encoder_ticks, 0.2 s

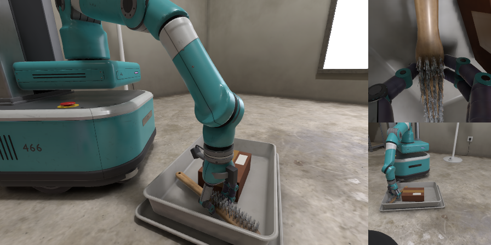R joints 36 96 49 -6 41 -88, 448 -268 34, 4 3 -100, 79 61 5, 24, tips 0 -18 121, 10 20 122, -10 20 123. Torso joints 5. Camera 388 -592 333, -4 95 -30, 100 3 -2
2458,3136,2606,1985,2509,1046,24,0,-18,121,10,20,122,-10,20,123,5

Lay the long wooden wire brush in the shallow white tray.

2458,3153,2585,1983,2513,1045,10,0,3,112,10,2,116,-10,2,116,5
